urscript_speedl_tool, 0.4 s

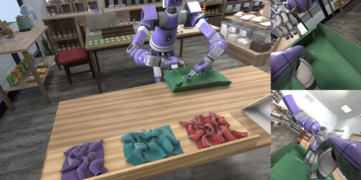R 260 556 1019, 56 83 7, 82 -57 10, 46, tips 15 18 124, 21 79 125, 4 79 125, -12 80 122. L 398 642 1038, -1 100 -2, 99 2 15, 96, tips 15 12 123, 21 -106 124, 4 -106 125, -13 -107 122. Base. Camera 658, -4 57 82, 100 7 0

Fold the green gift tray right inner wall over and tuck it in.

speedl(in_tool([0.000, 0.000, 0.001, 0.00, 0.00, 0.00]), a=5) # right
rq_move(88) # right
set_thumb([-0.002, -0.025, -0.001]) # right
set_index([0.000, 0.000, 0.000]) # right
set_middle([0.000, 0.000, 0.000]) # right
set_ring([0.000, 0.000, 0.000]) # right
speedl(in_tool([0.000, 0.000, 0.000, 0.00, 0.00, 0.00]), a=5) # left
rq_move(19) # left
set_thumb([0.000, 0.000, 0.000]) # left
set_index([0.000, 0.000, 0.000]) # left
set_middle([0.000, 0.000, 0.000]) # left
set_ring([0.000, 0.000, 0.000]) # left
set_base([0.000, 0.000, 0.000])
